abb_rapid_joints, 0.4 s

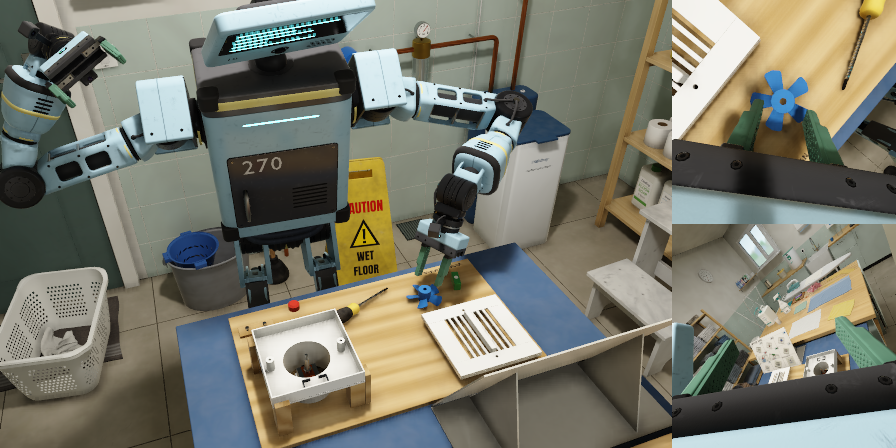R joints 48 72 59 138 -70 89 60, 213 -345 584, 89 45 -7, 37 -82 -44, 110. L joints 53 78 -62 131 -107 58 -7, 344 282 72, 21 -34 -92, -84 -53 0, 46. Torso joints 501. Base. Camera 1322 -148 988, -79 17 -59, 24 97 -3
T_ROB_R: MoveAbsJ [47.7,71.7,58.7,138.4,-70.4,88.6,59.9], vmax, fine, tool0;
T_ROB_R: g_MoveTo 110.0;
T_ROB_L: MoveAbsJ [53.2,78.0,-62.2,130.8,-107.2,58.1,-6.7], vmax, fine, tool0;
T_ROB_L: g_MoveTo 45.5;
Set_torso [500.6];
Set_base [0.0,0.0,0.0];

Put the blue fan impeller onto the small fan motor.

T_ROB_L: MoveAbsJ [51.2,73.4,-63.8,127.1,-111.9,56.9,-6.0], vmax, fine, tool0;
Set_base [-0.1,0.2,0.0];
